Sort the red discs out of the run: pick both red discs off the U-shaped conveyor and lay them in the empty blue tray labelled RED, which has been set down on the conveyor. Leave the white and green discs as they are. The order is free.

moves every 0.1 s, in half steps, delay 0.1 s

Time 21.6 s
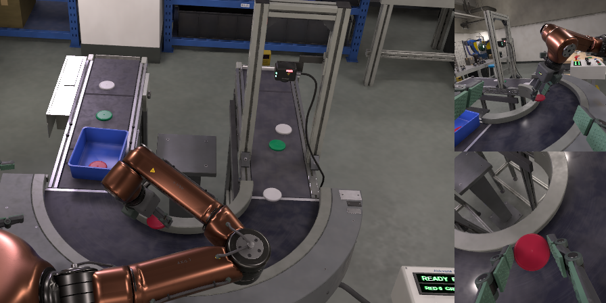C538 R468812563528585545585500448058e527769490 L388771536592507538533536413138e307848493

R380496561499476502500e437494609
R387496573499476502500e433490602
R395496582501478503500e433500590
R405496590502478501500
R412496597502478501500
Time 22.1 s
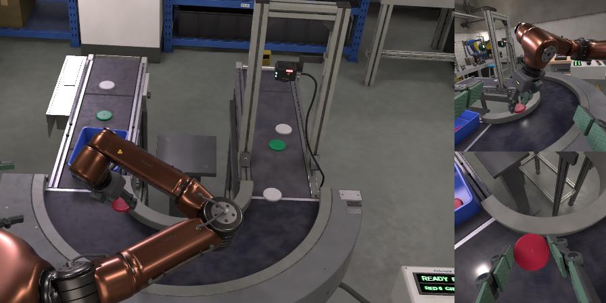C538 R442811578520585548593499463058e512770516 L388771536592507538533536413138e306848492

R423498606502478501500
R433498614503478502500
R445496621503478502500
R456496625503478502500
R467494629502480504500
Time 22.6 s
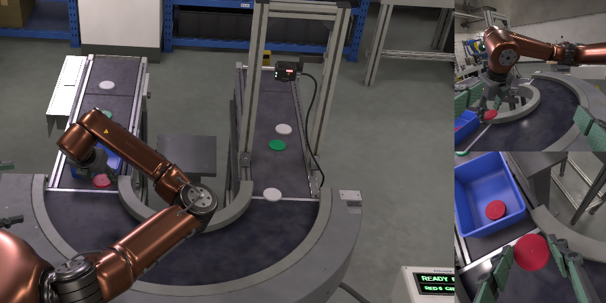C538 R426811602512585551598499479058e496772530 L388771536592507538533536413138e306848492

R475496629502480504500
R481496630503482502500
R485496631503482499500
R487498632504482500500
R488498630503484502500
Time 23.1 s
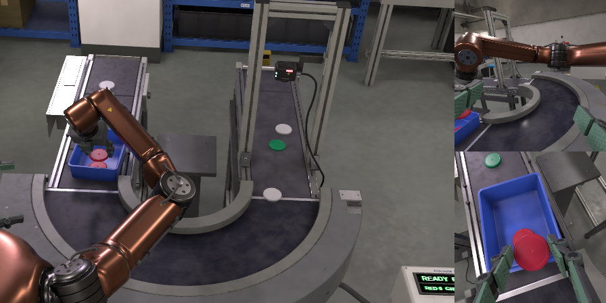C538 R420810631504586552600499494058e482771539 L388771536592507538533536413138e306848492

R491506618503488502500
R494510601503492502500
R497516575
R500516551
R503512527
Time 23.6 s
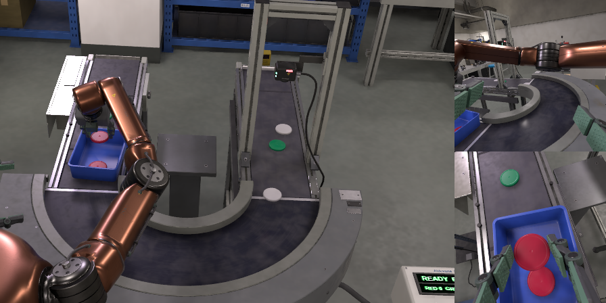C538 R417812653499585552600500502058e464769546 L388771536592507538533536413138e307848492

R505506512
hold
hold
hold
hold
hold
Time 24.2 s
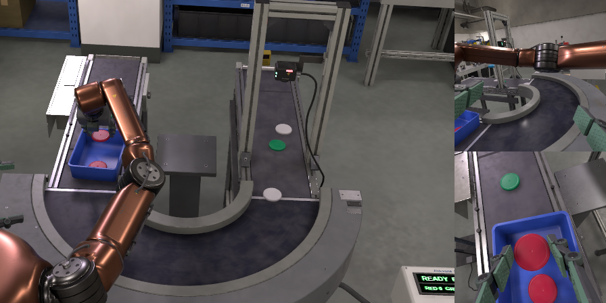C538 R417813656499585553600500501058e462769547 L388771536592507538533536413138e306848492

R503500499
hold
hold
hold
R498516499
R498534499
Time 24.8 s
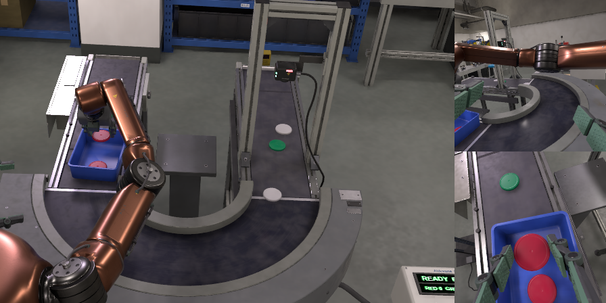C538 R417813656499585553600500501058e462769547 L388771536592507538533536413138e306848492

R500560500
R500570500
R500568500
R500558500
R501544498
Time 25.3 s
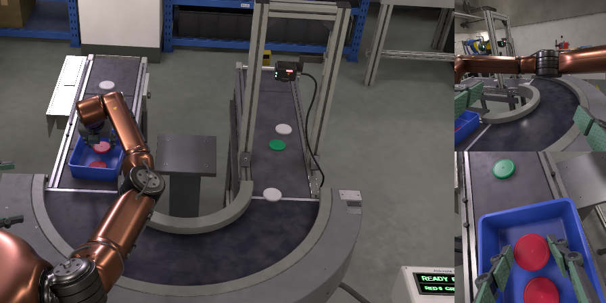C538 R417826656499585553600500501058e462775546 L388771536592507538533536413138e306848492

R501532498500500500515
R501518498
hold
hold
hold
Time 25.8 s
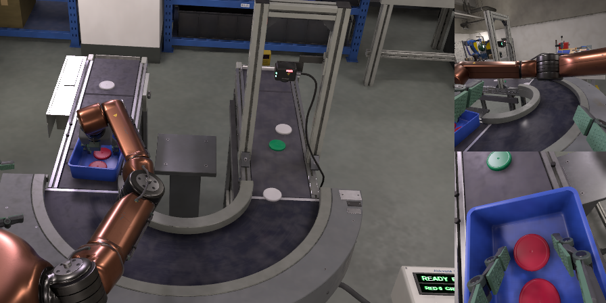C538 R417832656499585553600500501074e462778546 L388771536592507538533536413138e306848492

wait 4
R499480497
R500456493
R499420486
R500398472500500500540
R501384459500500500540
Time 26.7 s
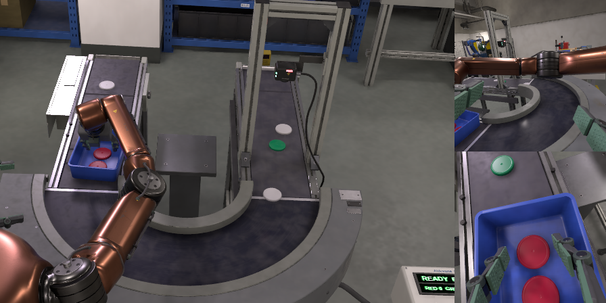C538 R417825655499585553600500501074e463775546 L388771536592507538533536413138e306848492

R500384444500500500540e543458491
R501398436498500499540e542466488
R501416436498500499540
R501440447498500499540
R500460461498500499534
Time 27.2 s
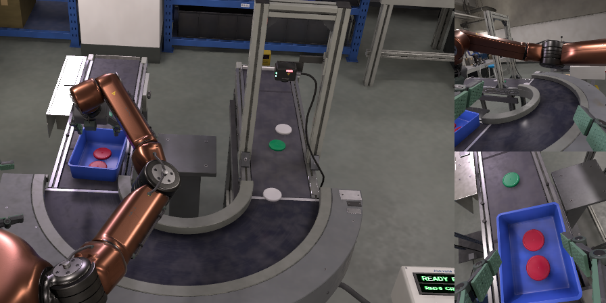C538 R417802643499584554600500501104e473767544 L388771536592507538533536413138e306848492

R499480478
hold
R499498497
hold
hold
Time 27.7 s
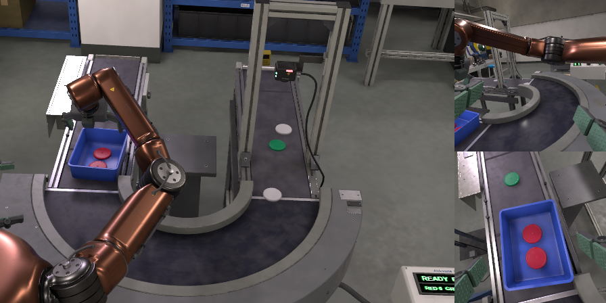C538 R418797638500585553600500501138e475764543 L388771536592507538533536413138e306848492

hold
hold
hold
hold
hold
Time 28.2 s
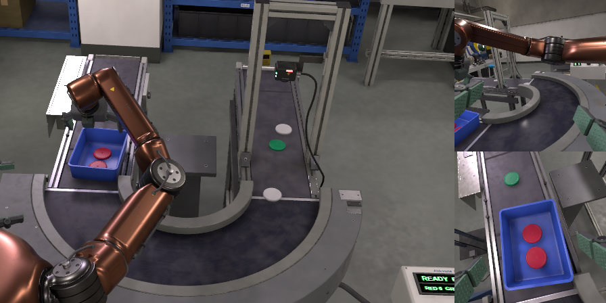C538 R418796638500585553600500501138e475764543 L388771536592507538533536413138e306848492

hold
hold
hold
hold
hold
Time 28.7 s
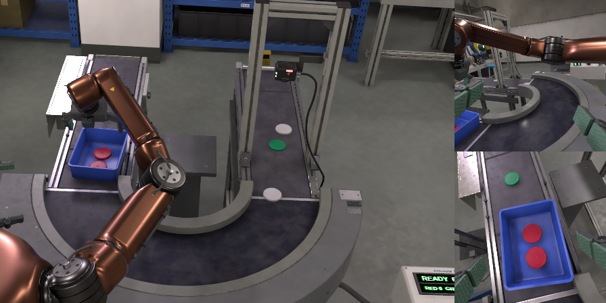C538 R418796638500585553600500501138e475764543 L388771536592507538533536413138e306848492

done
